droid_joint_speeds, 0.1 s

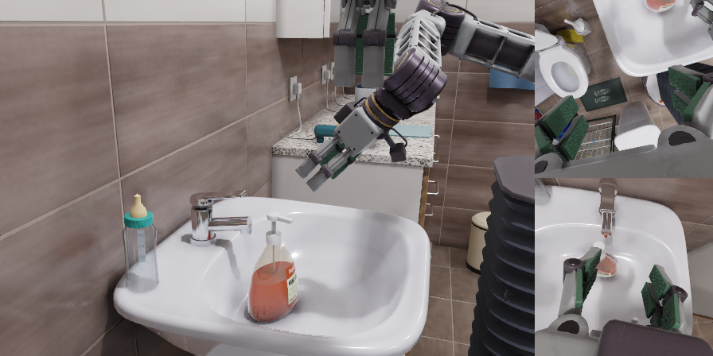R joints 109 -4 -101 92 -112 91 -71, 545 156 990, 65 -16 -74, -23 -97 1, 70. L joints -2 121 25 105 126 -101 26, 441 409 1181, 0 0 -100, 0 -100 0, 112. Torso joints 255. Camera 365 999 1246, 30 -90 -30, -95 -32 0

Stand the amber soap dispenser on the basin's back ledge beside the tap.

[-0.62, -0.68, -0.16, -0.68, -0.93, 0.46, 0.21, 0.37, -0.01, 0.02, 0.01, -0.01, 0.01, 0.00, 0.00, 0.00, -0.004]
